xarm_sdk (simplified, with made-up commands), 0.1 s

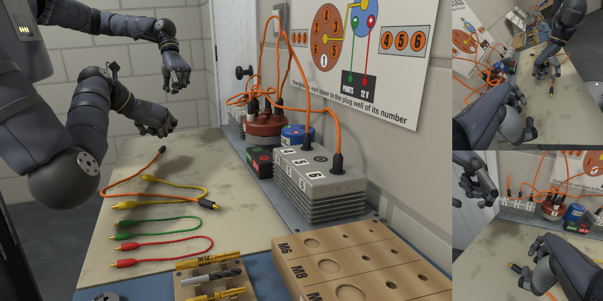R 344 103 61, 7 45 -89, 99 -15 0, 12, tips 17 28 107, 18 66 107, 6 43 74, -10 40 66, -21 39 59. L 394 243 142, -16 -6 -98, -34 94 0, 15, tips 17 -26 106, 17 -69 107, 6 -43 74, -10 -40 66, -21 -39 60. Base. Camera 372 -721 321, 18 91 -37, 98 -21 -6
right.set_servo_cartesian([344.1, 103.4, 61.4, 179.8, -26.9, 81.4])
right.set_gripper_position(106)
right.move_thumb(17.4, 27.7, 106.6)
right.move_index(17.6, 66.4, 107.3)
right.move_middle(5.8, 43.0, 74.1)
right.move_ring(-9.8, 40.0, 65.8)
right.move_little(-21.3, 39.1, 59.4)
left.set_servo_cartesian([393.9, 243.1, 141.7, -180.0, -10.1, -160.1])
left.set_gripper_position(135)
left.move_thumb(17.3, -25.6, 106.3)
left.move_index(17.4, -68.6, 107.4)
left.move_middle(5.8, -43.2, 73.8)
left.move_ring(-9.9, -40.3, 66.0)
left.move_little(-21.4, -38.6, 59.6)
base.move(0.0, 0.0, 0.0)

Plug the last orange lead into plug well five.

right.set_servo_cartesian([340.4, 120.6, 41.5, 179.0, -28.1, 74.3])
right.set_gripper_position(108)
right.move_thumb(17.3, 27.9, 106.6)
right.move_index(17.7, 66.7, 107.2)
right.move_middle(5.7, 43.2, 74.3)
right.move_ring(-9.8, 39.9, 65.8)
right.move_little(-21.1, 39.1, 59.4)
left.set_servo_cartesian([394.0, 242.6, 141.5, -180.0, -10.1, -160.1])
left.set_gripper_position(134)
left.move_thumb(17.2, -25.0, 106.2)
left.move_index(17.4, -68.4, 107.3)
left.move_middle(5.8, -43.2, 74.0)
left.move_ring(-9.9, -40.3, 66.4)
left.move_little(-20.7, -39.2, 59.8)
